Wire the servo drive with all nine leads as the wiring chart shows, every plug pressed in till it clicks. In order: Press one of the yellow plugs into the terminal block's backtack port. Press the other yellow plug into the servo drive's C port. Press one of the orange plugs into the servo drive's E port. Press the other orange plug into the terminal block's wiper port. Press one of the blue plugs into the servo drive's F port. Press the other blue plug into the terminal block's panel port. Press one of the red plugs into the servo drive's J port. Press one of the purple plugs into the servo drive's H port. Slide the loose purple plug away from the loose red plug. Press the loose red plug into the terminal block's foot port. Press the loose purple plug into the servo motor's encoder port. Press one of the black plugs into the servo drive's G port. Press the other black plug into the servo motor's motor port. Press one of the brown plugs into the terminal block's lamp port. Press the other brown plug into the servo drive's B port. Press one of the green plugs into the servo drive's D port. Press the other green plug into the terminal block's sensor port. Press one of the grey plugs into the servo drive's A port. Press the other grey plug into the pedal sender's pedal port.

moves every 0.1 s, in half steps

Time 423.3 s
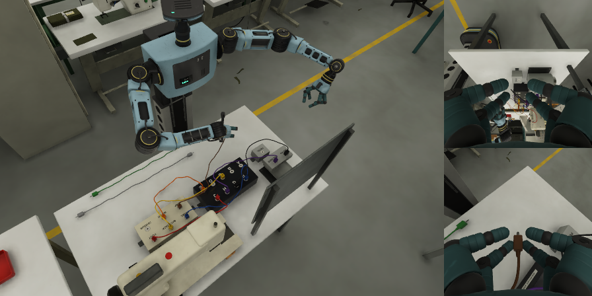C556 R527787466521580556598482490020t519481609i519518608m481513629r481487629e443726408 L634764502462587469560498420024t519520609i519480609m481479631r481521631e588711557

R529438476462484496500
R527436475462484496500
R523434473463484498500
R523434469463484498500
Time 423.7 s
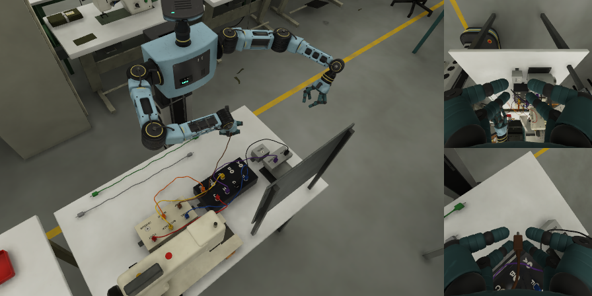C556 R532776461518590540598479504020t519481609i519518608m481513629r481487629e451716408 L634764502462587469560498420024t519520609i519480609m481479631r481521631e588711558

R521434465463484498500
R521434465464482496500
R520436463462484496500
R520440463462484496500
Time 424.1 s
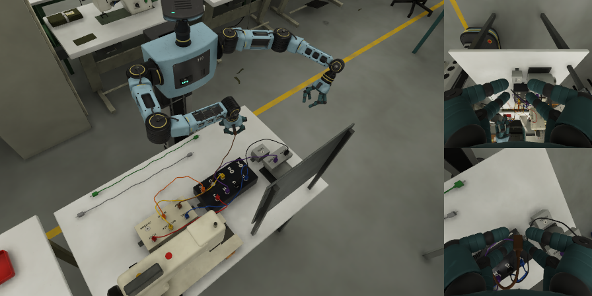C556 R536766455516596522596480517020t519481609i519518608m481513629r481487629e456706409 L634764502462587469560498420024t519520609i519480609m481479631r481521631e588711558

R519444460462484496500e525442516
R519448458464484496500
R520456457464484496500
R523462456464484496500
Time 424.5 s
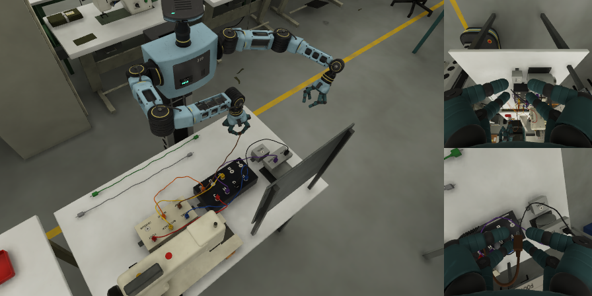C556 R539757447517598503594483530020t519481609i519518608m481513629r481487629e459698411 L634764502462587469560498420024t519520609i519480609m481479631r481521631e588711558

R526472448461484497500
R532478440462484496500
R535482426462484496500
R535484415462484496500e515480511
